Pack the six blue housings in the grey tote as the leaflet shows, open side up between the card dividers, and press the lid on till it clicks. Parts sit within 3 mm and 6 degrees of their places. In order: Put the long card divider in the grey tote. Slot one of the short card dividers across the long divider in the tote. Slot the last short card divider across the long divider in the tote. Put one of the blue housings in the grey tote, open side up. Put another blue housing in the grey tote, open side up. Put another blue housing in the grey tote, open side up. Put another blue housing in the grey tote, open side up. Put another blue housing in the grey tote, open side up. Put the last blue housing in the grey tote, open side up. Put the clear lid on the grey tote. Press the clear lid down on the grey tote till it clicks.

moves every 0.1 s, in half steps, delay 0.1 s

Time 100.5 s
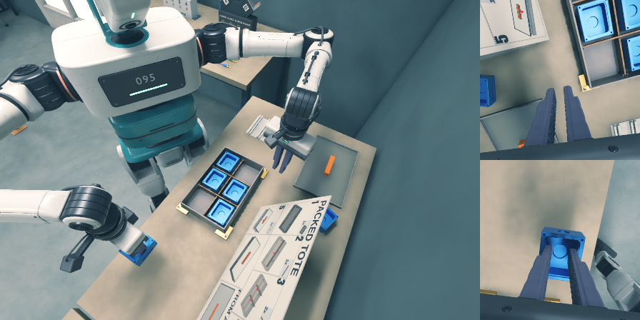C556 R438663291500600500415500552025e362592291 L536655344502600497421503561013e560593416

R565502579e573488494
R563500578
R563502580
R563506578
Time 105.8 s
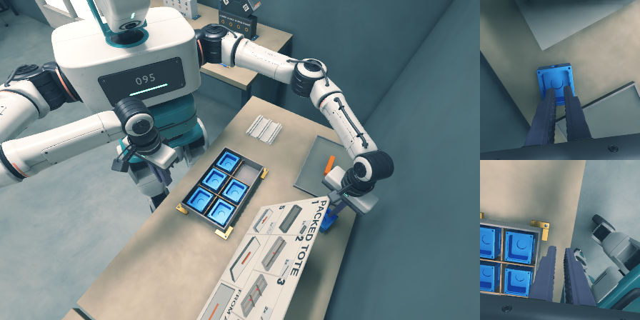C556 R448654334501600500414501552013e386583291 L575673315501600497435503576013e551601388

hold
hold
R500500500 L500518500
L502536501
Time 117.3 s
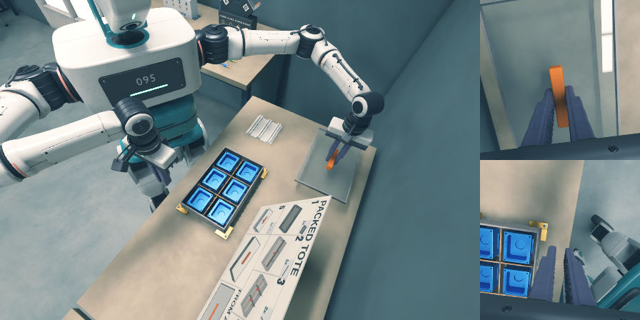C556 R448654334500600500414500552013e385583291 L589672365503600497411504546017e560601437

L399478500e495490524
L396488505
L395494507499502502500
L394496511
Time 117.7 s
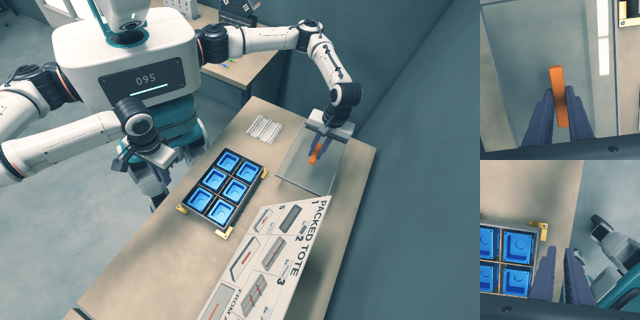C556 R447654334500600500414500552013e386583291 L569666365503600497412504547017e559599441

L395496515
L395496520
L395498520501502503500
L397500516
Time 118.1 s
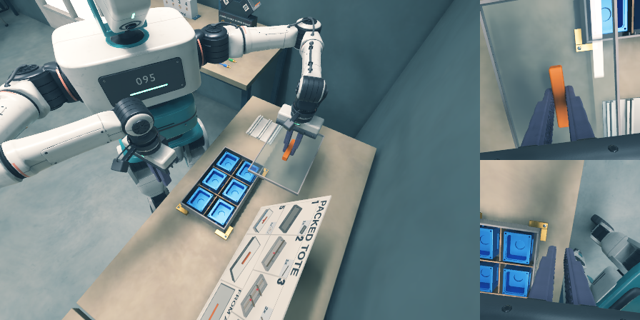C556 R447654334500600500414500552013e386583291 L546665369503600497412504548017e558599444

L398500499e507492458
L400500479e512488428
L404502458501502503500e511488399
L409504442e503486382
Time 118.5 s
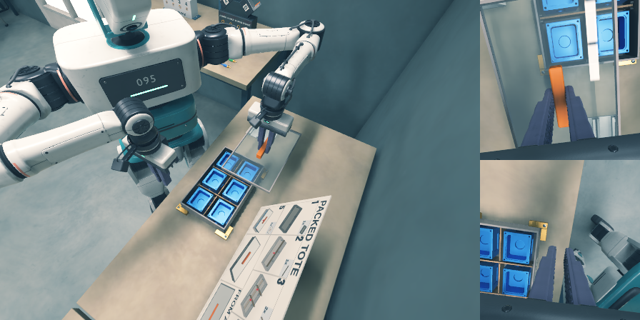C556 R447654334500600500414500552013e385584292 L524665368503600497413504548017e560598435

L416508434e496492379
L423512430e483502380
L428518429e474502387
L433522433497502501500
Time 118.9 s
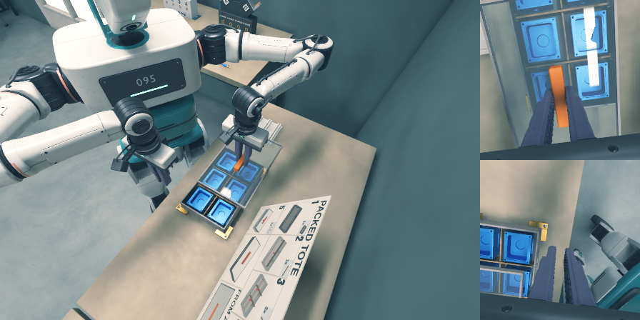C556 R448654334500600500414500552013e386583291 L506667355503600498413503549017e559597408

L446520445
L461516463
L479508479
L494502492
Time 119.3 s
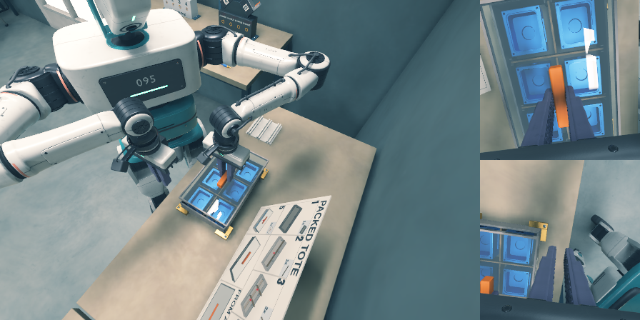C556 R447654334500600500414500552013e386584292 L494671343502600498413503550017e552598390

hold
hold
L497502501
L496508501
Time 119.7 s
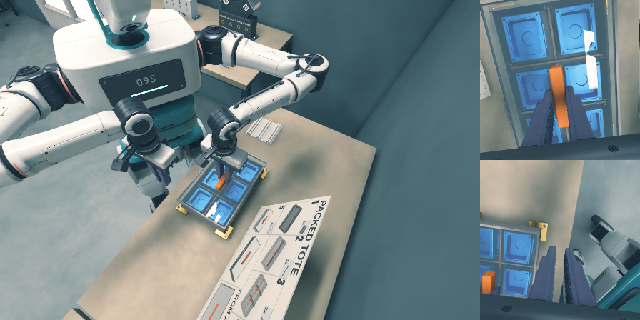C556 R448654334500600500414500552013e385584292 L493672342502600497413503550017e552598390

L498512499
L501512498
L500510500499498502500
L500510500
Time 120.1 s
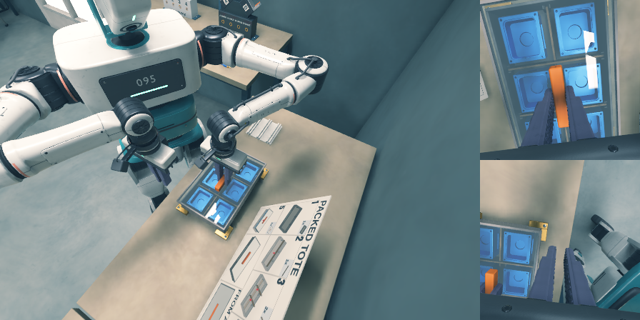C556 R447654334500600500414500552013e385584292 L493674342502600497413503550017e552600389

L500512500500500500500
L498514499
L498514499
L498518499
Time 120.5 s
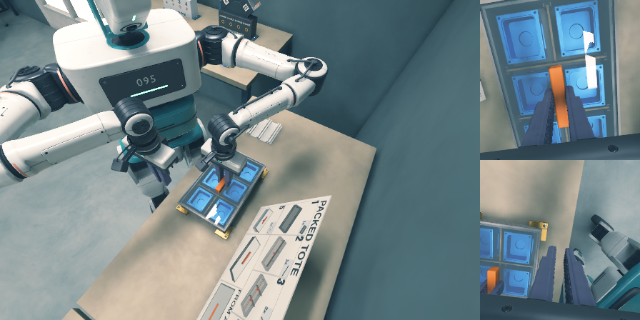C556 R448654334500600500414500552013e385584292 L493676342502600497413503549017e552601389

L500524500
L500528500
L498528499
L498526499
L498518499
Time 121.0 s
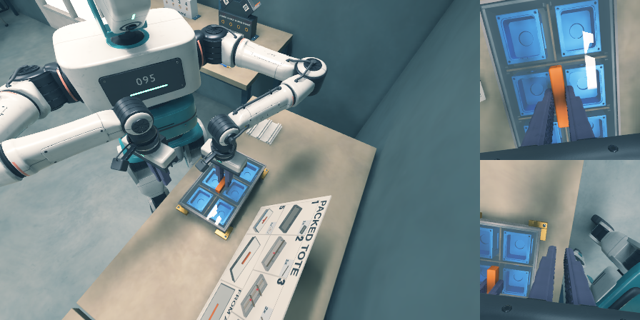C556 R447654335500600500414500552013e385584291 L493677342502600497413503549017e552601389

L498508499
L498500499
L498492499
L498490499
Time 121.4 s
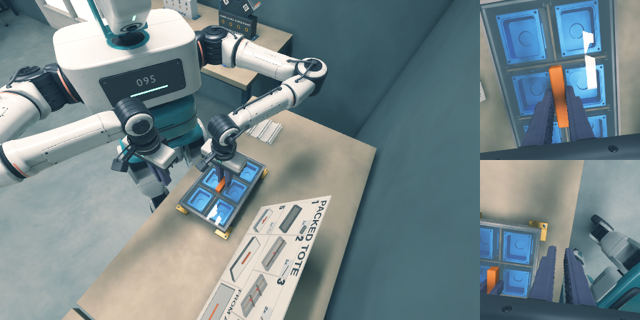C556 R447654334500600500414500552013e385584291 L493677342502600497413503549017e552601389

L497490501
hold
hold
hold
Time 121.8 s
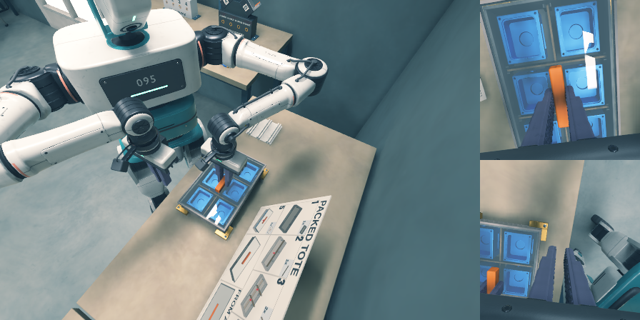C556 R448654334500600500414500552013e385584292 L493676342502600497413503550017e552601389

hold
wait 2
L500502500502500501528
hold
hold
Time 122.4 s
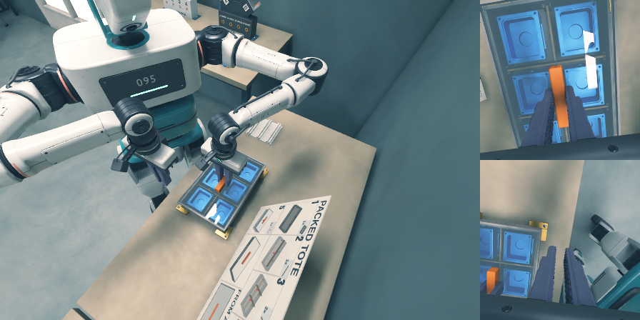C556 R448654334500600500414500552013e385584292 L493676342502600497413503550017e552601389

hold
hold
hold
hold
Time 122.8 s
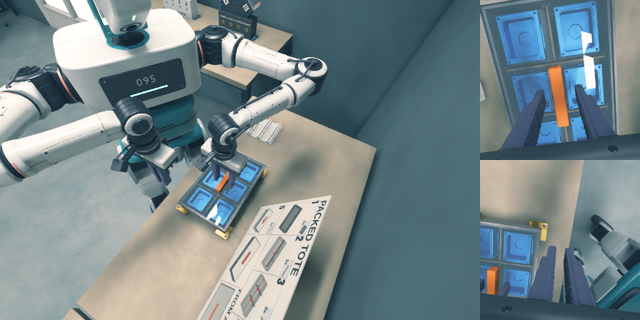C556 R447654334500600500414500552013e385584292 L493676342501600498413502550045e552601389

L500484500
L500464500
L498442499e501466503
L498428499e499458502
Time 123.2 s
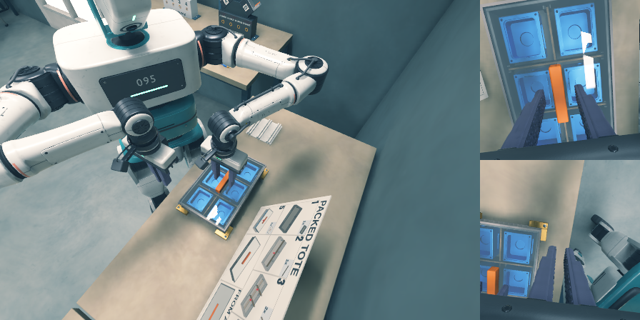C556 R447654334500600500414500552013e385584292 L493672342501600498413502550045e552599389

L501424498e496456501
L502428501e497464503
L500442500
L500460500
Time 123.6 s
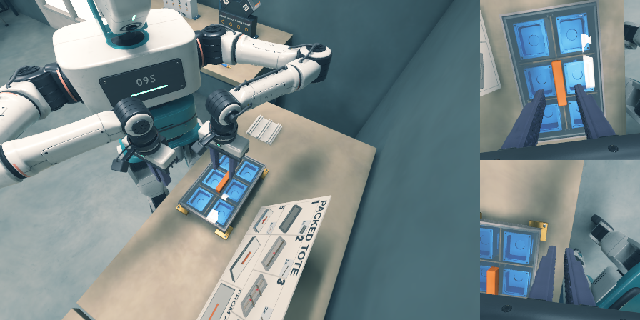C556 R447654334500600500414500552013e385584291 L493656342501600497413502550045e551590390

L502478501
hold
hold
L500502500
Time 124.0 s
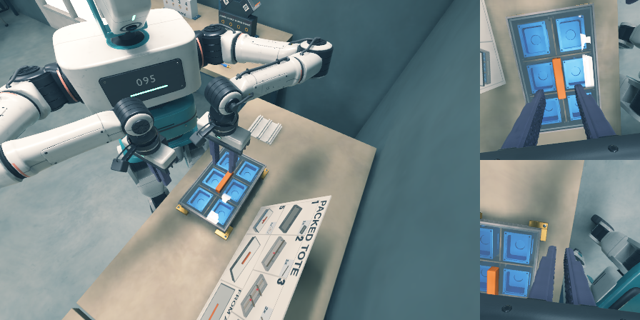C556 R448654334500600500414500552013e385584292 L493650342501600498413502550045e551588390

hold
hold
L500520500
L500540500
L500562500
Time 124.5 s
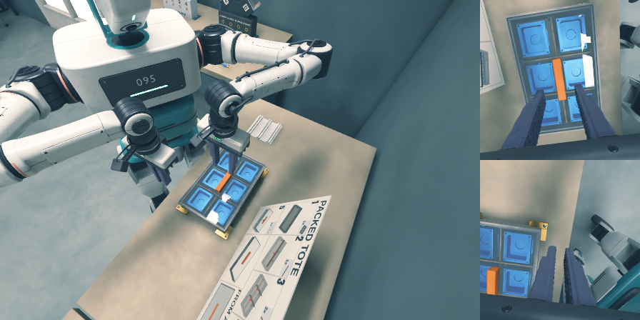C556 R447654334500600500414500552013e385584292 L493653342501600498413502550045e551589390

L500576500498500499500
L499576502
L501568503
L502554501e500520500
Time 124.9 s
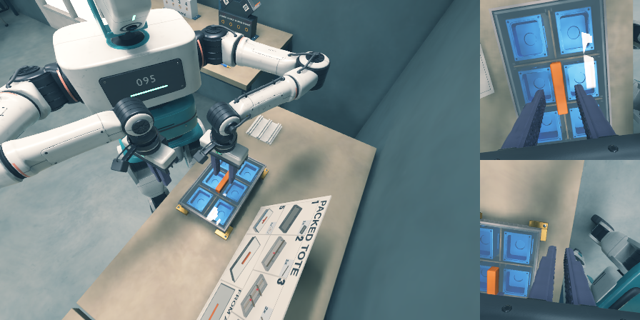C556 R447654334500600500414500552013e385584292 L493669342502600497413503550045e552597390

L501540498
L501520498
L500506500501500498500
hold
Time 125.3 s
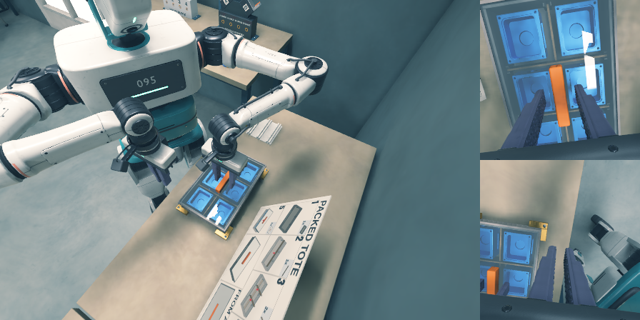C556 R447654334500600500414500552013e385584292 L493676342502600497413503550045e552601389

L501500498500500500460
L501500498500500500460
L500502500500500500460
hold
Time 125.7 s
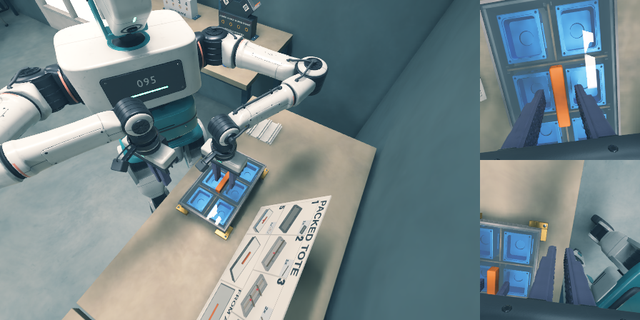C556 R448654334500600500414500552013e385584292 L493676342503600498413503550045e552600389

L500500500500500500465
hold
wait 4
L500492500
L500486500
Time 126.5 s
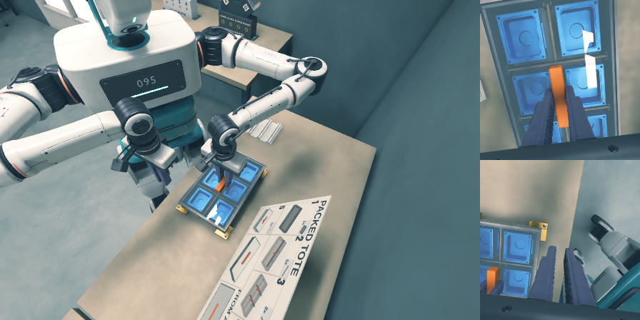C556 R447654334500600500414500552013e385584292 L493676342503600498413503550017e552601389

L500480500
L500480500
L500484500
hold
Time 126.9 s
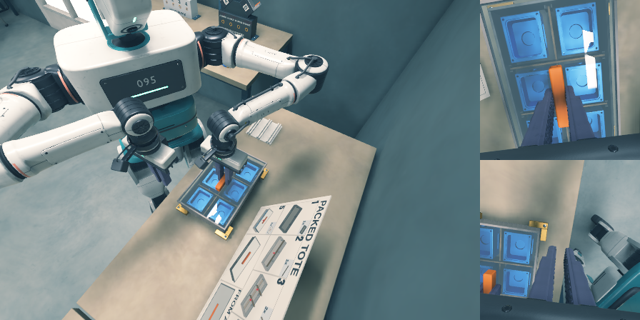C556 R447654334500600500414500552013e385584292 L493673342503600498413504550017e552599389

hold
hold
L500506500
L500514500
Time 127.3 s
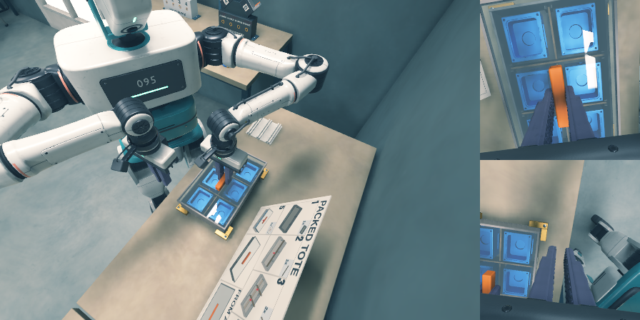C556 R447654334500600500414500552013e385584292 L493672342503600497413503550017e552599389

L499514502
L499512502
L500512500
L500512500
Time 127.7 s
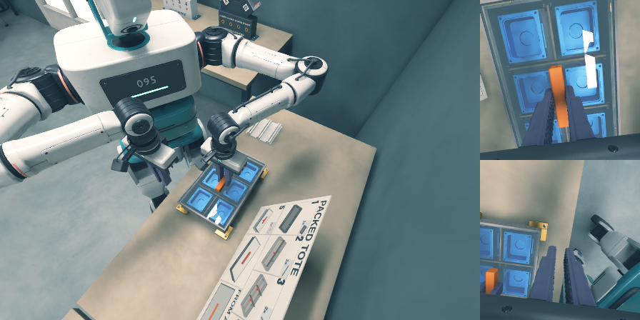C556 R447654334500600500414500552013e385584292 L493676342503600497413503550017e552600389

L500512500
L500512500
L500520500
L500526500
